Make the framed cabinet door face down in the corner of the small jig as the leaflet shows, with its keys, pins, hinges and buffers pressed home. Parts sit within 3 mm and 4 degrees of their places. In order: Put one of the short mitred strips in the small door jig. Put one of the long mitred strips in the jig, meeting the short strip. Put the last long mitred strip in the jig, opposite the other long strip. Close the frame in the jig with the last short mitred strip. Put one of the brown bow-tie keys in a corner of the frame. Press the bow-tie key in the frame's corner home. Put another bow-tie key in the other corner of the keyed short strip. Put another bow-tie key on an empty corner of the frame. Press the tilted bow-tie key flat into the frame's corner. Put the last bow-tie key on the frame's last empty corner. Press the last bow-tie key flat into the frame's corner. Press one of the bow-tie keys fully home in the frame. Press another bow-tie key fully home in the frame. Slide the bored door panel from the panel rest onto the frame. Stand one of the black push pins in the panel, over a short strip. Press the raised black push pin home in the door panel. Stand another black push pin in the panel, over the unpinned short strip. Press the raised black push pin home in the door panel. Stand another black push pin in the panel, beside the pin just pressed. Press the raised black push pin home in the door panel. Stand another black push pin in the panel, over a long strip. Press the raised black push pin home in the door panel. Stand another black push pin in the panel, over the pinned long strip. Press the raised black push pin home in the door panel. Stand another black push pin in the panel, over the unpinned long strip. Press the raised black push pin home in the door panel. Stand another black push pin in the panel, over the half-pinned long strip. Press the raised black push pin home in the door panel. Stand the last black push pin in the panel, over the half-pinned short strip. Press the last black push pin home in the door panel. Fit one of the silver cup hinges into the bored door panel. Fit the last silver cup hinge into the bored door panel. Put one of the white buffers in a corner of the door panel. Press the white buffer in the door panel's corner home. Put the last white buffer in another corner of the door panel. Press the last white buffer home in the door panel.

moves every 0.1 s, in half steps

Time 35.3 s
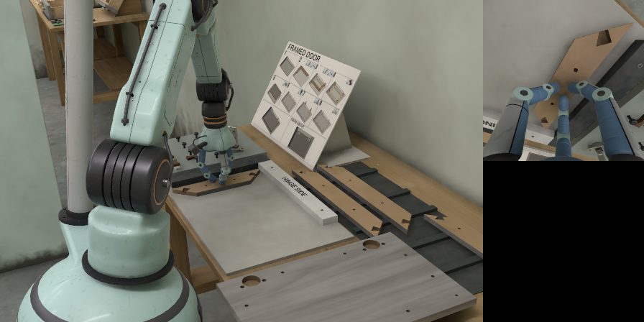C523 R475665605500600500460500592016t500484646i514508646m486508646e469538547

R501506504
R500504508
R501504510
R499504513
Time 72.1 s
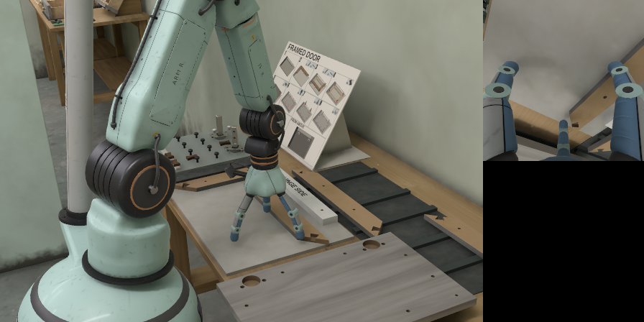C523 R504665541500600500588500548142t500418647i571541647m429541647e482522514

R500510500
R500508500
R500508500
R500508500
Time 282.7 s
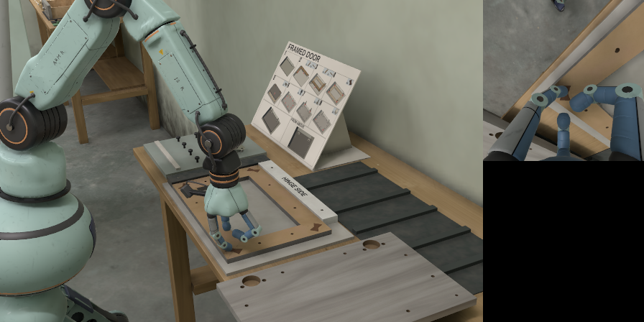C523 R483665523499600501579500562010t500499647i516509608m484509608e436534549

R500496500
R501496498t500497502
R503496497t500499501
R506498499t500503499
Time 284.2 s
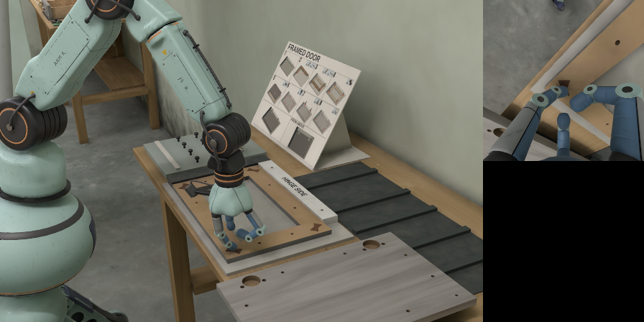C523 R485665522499600501579500562009t500500647i516509608m484509608e437535549

R500506500
R500506500
R500508500
R500500500
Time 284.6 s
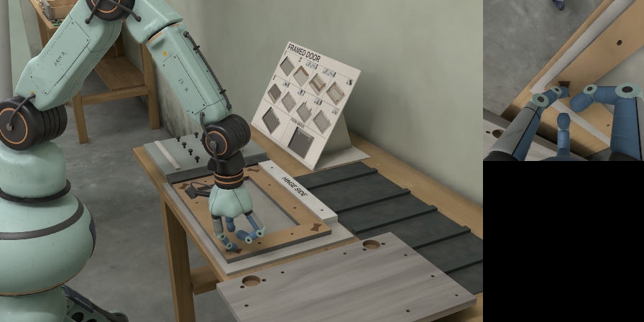C523 R485665522499600501579500562010t500502645i516509608m484509608e438536548

Rt500498502
Rt500498501
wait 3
R500502500
R500506500
R500512500t500498501
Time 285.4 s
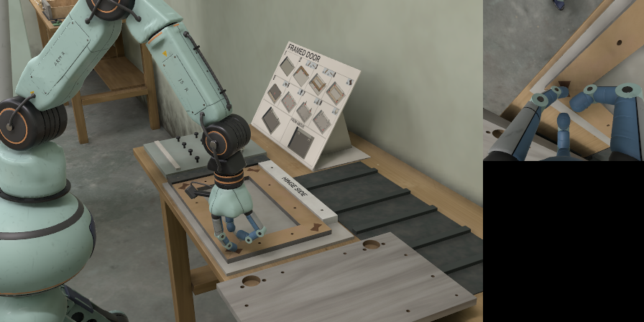C523 R485665522499600501579500562010t500501645i516509608m484509608e438536549

R500514500
R500514502t500497503
R502514501t500496503
hold
R503516503t500494504
hold
R502518501t500493504
Rt500493505
R503516503t500492505
hold
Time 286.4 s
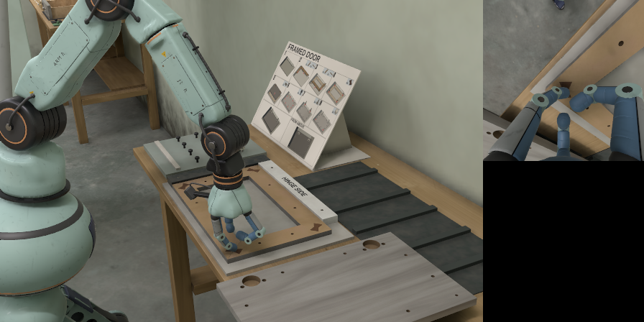C523 R485666522500600501579500562011t500502645i516509608m484509608e438536548

Rt500491505
Rt500491506
hold
Rt500490506
R502500500
R500492502t500489506
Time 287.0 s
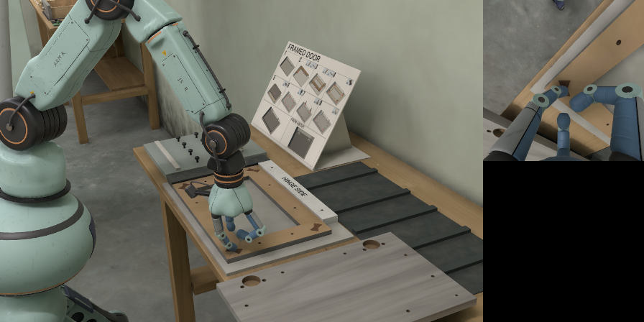C523 R486665522499600501579500562010t500498649i516509608m484509608e437535549

R497488505
R491488515
R489488523t500503498
R487494532t500507496
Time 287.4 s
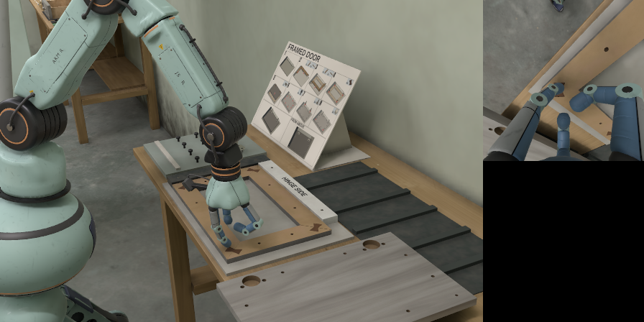C523 R484662526499600501579500562013t500494650i516509608m484509608e435533551

R485498537t500507496
R480502544
R478502551
R475500558t500501499
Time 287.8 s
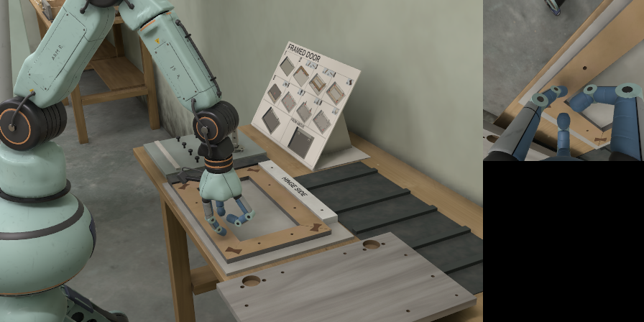C523 R479662536499600501579500562010t500499647i516509608m484509608e433530556

R474500560
R473500565
R470498567
R469498572
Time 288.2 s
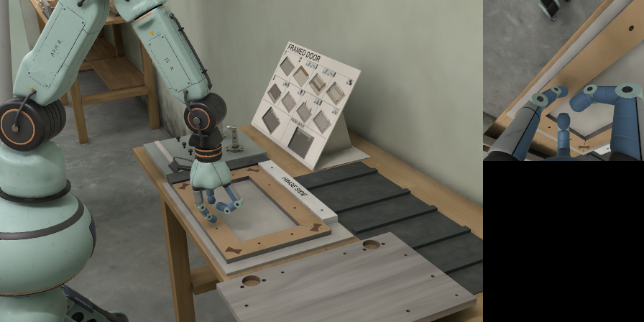C523 R473662550499600500579500562009t500500646i516509608m484509608e429527562

R468498576
R468500576
R470500578
R470500578
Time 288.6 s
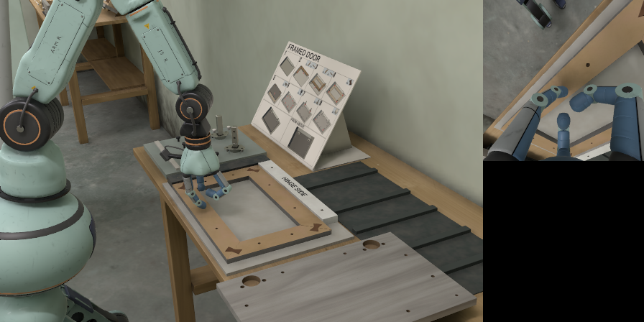C523 R466662567499600500579501562009t500500646i516509608m484509608e424524570

R468500578
R466502577
R469500572
R470500569
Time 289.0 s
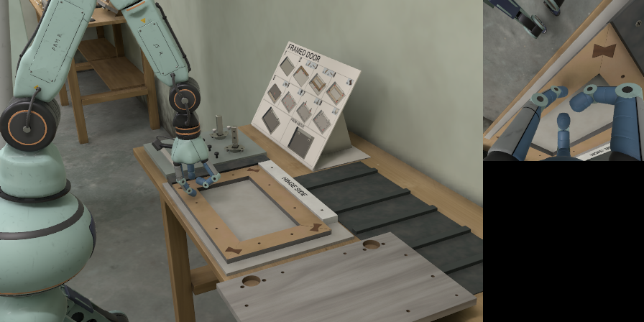C523 R459662584499600500579500562009t500500646i516509608m484509608e420522577

R472500567
R474500562
R477502555
R481508546
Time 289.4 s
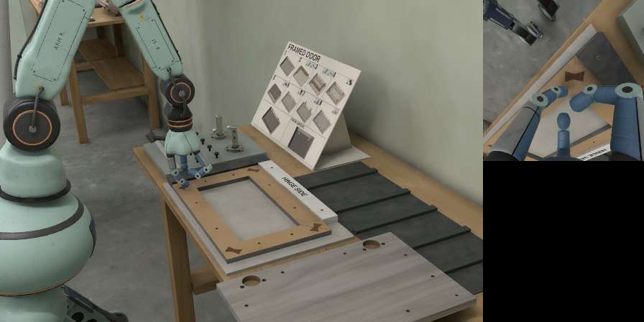C523 R454662595499600500579500562009t500500646i516509608m484509608e418522582

R485512537
R490518525
R492520517
R496512507
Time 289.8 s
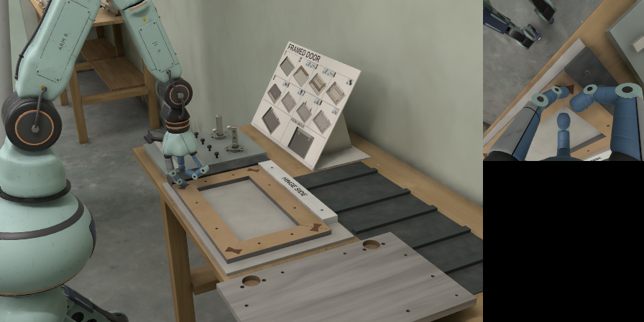C523 R451666601499600501579500562011t500502645i516509608m484509608e419524585

hold
Rt500497502
Rt500496503
hold
Rt500495504
Rt500494504
R502506501
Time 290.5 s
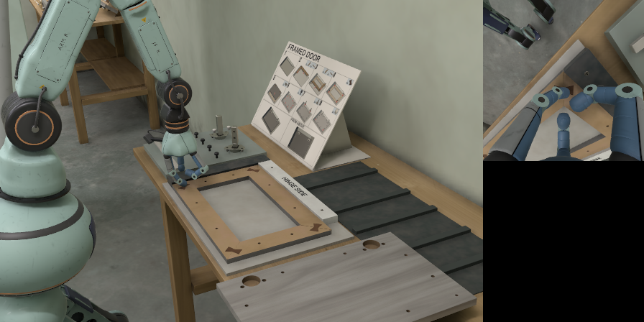C523 R451665602499600501579500561011t500503645i516509608m484509608e419524585

R502510501t500493504
R500512502t500493504
R500500502t500492505
Rt500491505
hold
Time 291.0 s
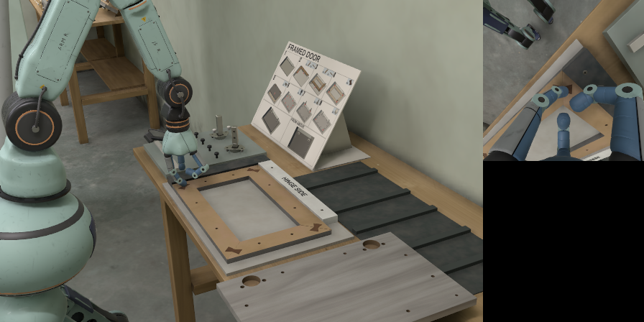C523 R451665602499600501579500562009t500501647i516509608m484509608e419523585

R500504498
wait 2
R500506498t500493503
R500510498
hold
R500512500t500492504
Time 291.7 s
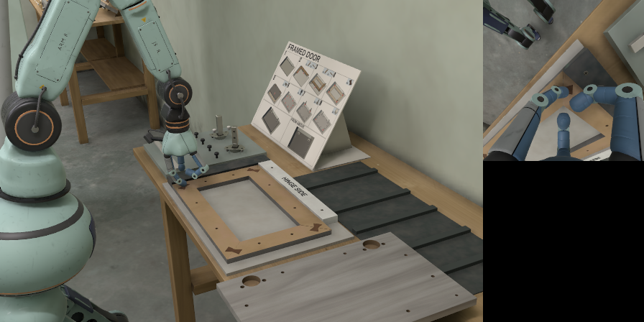C523 R451665602499600501579500562010t500501646i516509608m484509608e419524585

Rt500491505
R500512500
R500514500
hold
Rt500489506
hold
R502514501
Rt500488507
hold
Rt500487507
hold
Rt500486507
hold
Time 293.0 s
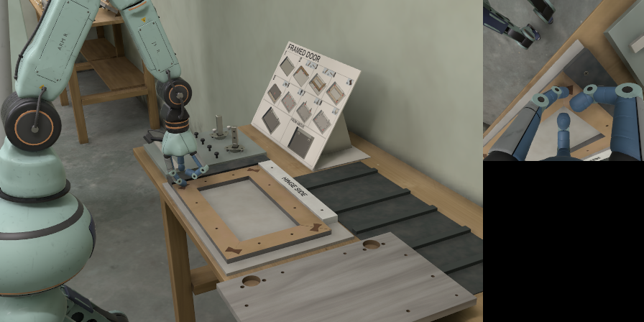C523 R451665602499600501579500562010t500502646i516509608m484509608e419524585

R502498500
R504488499t500486507
R507486494t500489505
R513486486t500493503
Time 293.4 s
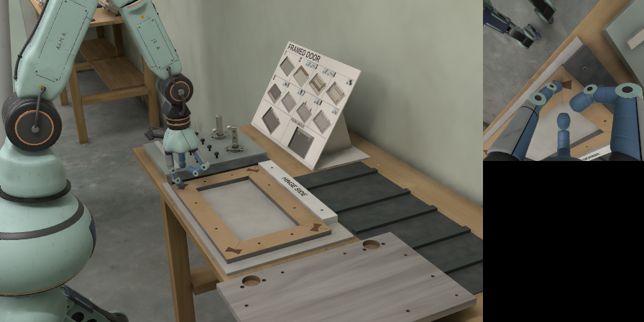C523 R452663601499600501579500562017t500488652i516509608m484509608e418523584

R520488482t500507497
R526494479t500511495
R533498475t500511495
R538500472t500506497
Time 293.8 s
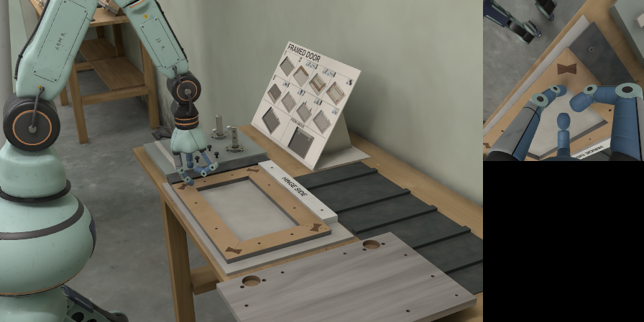C523 R459662596499600501579500562010t500498648i516509608m484509608e419523582

R542502469
R545500466t500501499
R551500464
R554500462
